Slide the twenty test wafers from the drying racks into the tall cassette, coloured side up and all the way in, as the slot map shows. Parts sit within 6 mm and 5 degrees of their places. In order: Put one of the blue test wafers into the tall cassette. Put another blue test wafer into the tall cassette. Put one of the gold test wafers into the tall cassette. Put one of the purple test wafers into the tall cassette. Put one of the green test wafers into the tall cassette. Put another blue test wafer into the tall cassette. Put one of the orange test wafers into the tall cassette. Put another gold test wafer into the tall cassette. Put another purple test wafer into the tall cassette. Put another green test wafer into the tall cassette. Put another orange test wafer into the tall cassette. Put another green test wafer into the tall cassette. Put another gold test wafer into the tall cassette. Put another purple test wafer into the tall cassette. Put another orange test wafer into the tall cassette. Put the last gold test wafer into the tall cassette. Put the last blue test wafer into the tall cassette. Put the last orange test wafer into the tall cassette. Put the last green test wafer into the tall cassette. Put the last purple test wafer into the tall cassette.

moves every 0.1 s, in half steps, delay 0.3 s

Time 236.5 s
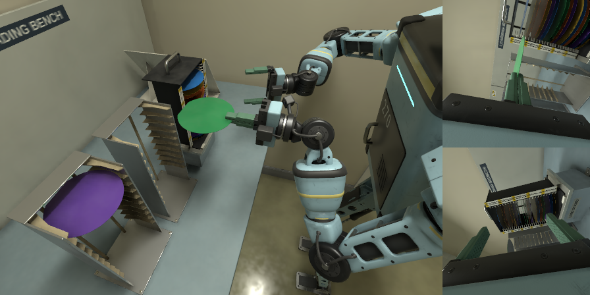C547 R517611426400500493500600500110e617602492 L502593367405500531500600500000e566652299

L519506595
L499504582
L477500566
L459496544
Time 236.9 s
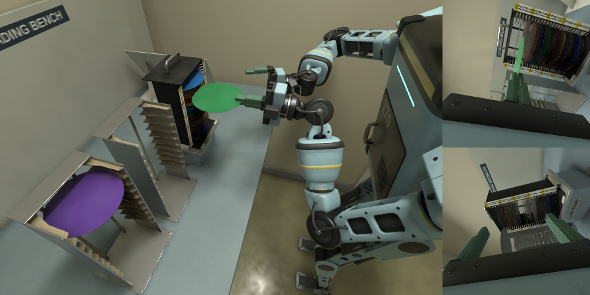C547 R517611426400500493500600500110e617602492 L508595391405500531500600500000e570650320

L455498525
L464498511
L477498505
L488500502
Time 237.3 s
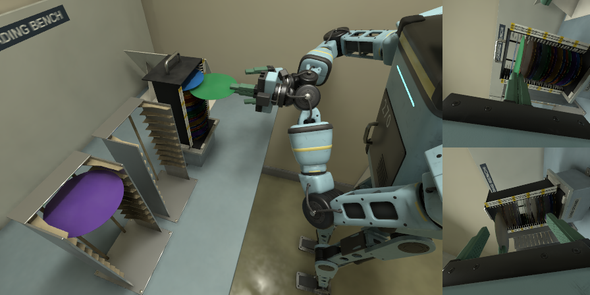C547 R517611426400500493500600500110e617602492 L503594401405500531500600500000e568646327

hold
hold
hold
L496498501
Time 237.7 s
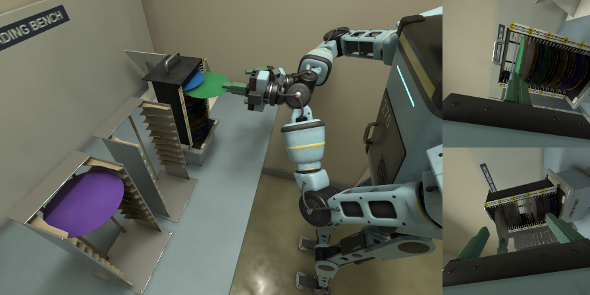C547 R517611426400500493500600500110e617602492 L498594402405500531500600500000e565644328

L490498503
L483498505
L475498506
L469500508
L467502508
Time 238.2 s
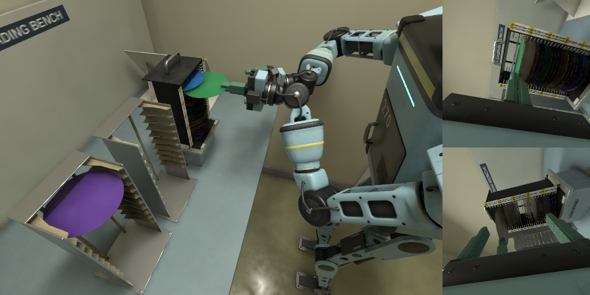C547 R517611426400500493500600500110e617602492 L496594403405500531500600500000e564643328

L466502511
L466502511
L468502510
L471502509
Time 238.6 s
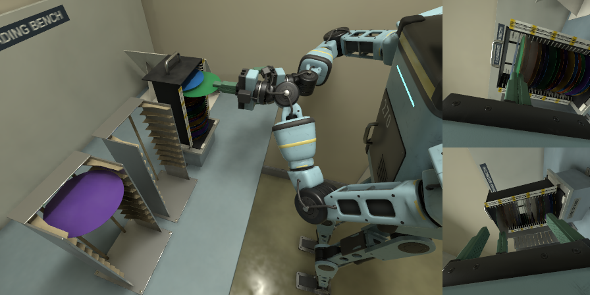C547 R517611426400500493500600500110e617602492 L489594405405500531500600500000e561641329

L481502506
L490498503
L496498501
hold
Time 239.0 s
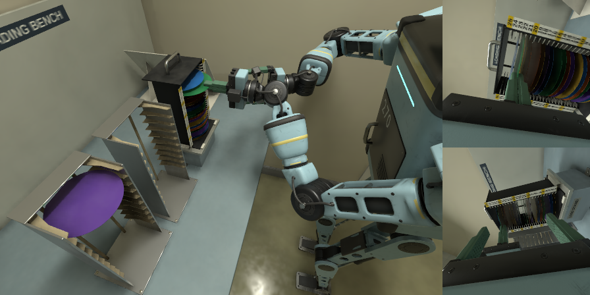C547 R517611426400500493500600500110e617602492 L483594406405500531500600500000e559638330

hold
L500500500500500500514
L500500500500500500510
hold
hold
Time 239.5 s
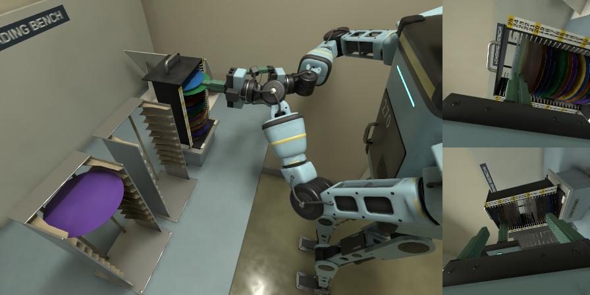C547 R517611426400500493500600500110e617602492 L482594407405500531500600500002e559638331

hold
hold
L508500498
L515500495
L523500493
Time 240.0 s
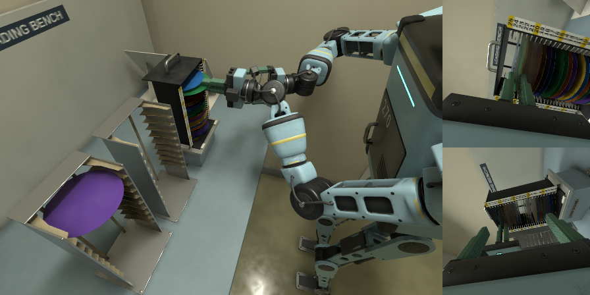C547 R517611426400500493500600500110e617602492 L482594407405500531500600500010e559638331

L527498494
L525498494
L518500497500500500496
L508500498
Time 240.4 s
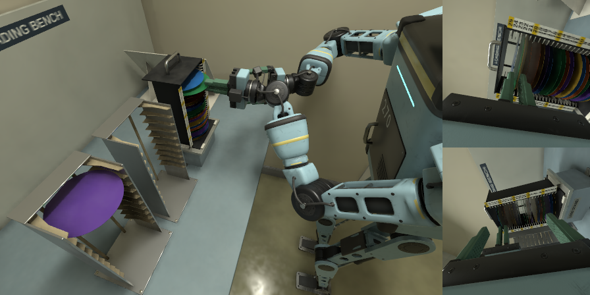C547 R517611426400500493500600500110e617602492 L486594406405500531500600500010e561640330

L502498499
hold
hold
hold
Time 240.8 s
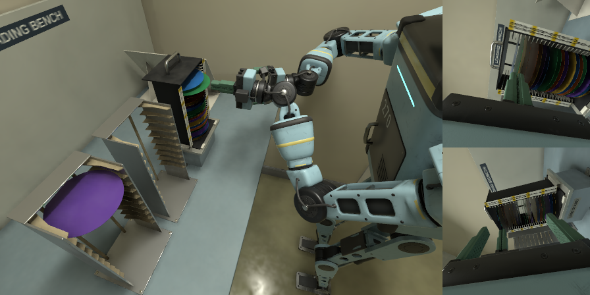C547 R517611426400500493500600500110e617602492 L489594405405500531500600500002e562641330

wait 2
L498500501
L495498504
L491498505
L489498504
L484500503
L483500505
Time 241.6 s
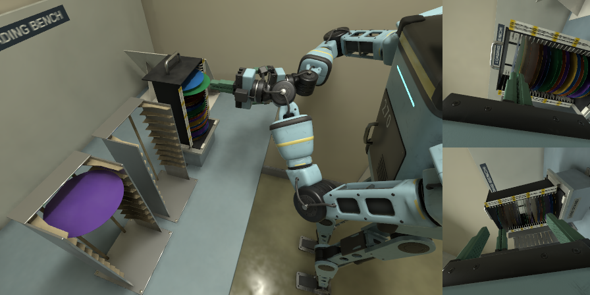C547 R517611426400500493500600500110e617602492 L489594405405500531500600500002e561641330

L481500506
L483498505
L485498505
L485500505
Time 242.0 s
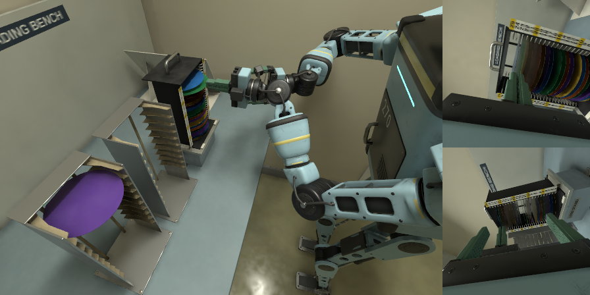C547 R517611426400500493500600500110e617602492 L485594406405500531500600500002e559639331

L489502504
hold
hold
hold
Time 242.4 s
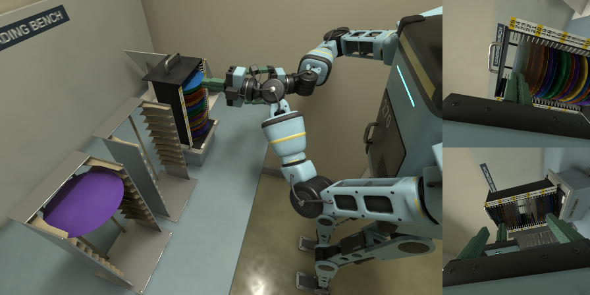C547 R517611426400500493500600500110e617602492 L482593407405500531500600500002e558637331

L508500498
L519502494
L534502483
L545502469500498500514
L537502444
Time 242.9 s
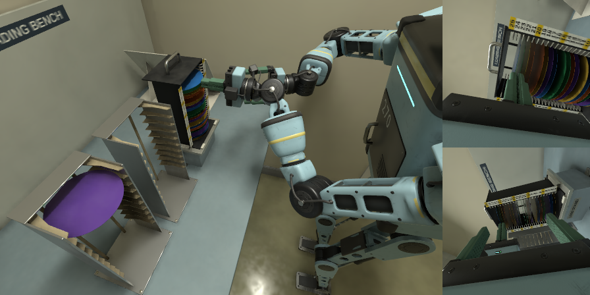C547 R517611426400500493500600500110e617602492 L483593407405500531500600500002e559638331

L519502421e502528439
L493500406
L475498401
L468502399
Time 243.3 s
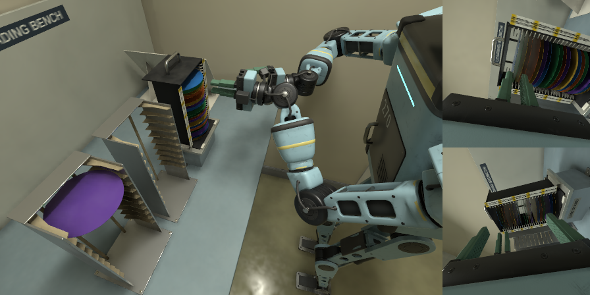C547 R517611426400500493500600500110e617602492 L491594398405500530500600500016e562644323

L470504396
L470504396
L468504399
L469506401
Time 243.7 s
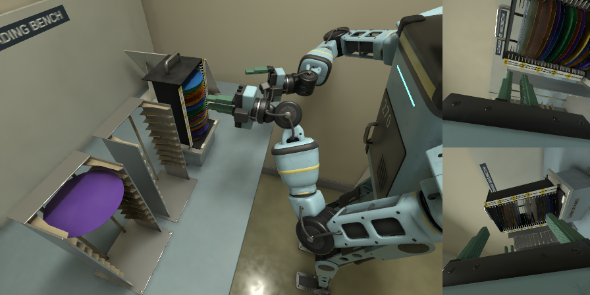C547 R517611426400500493500600500110e617602492 L486594377405500530500600500016e560647305

L471506402
L473504400
L470504398
L469504401
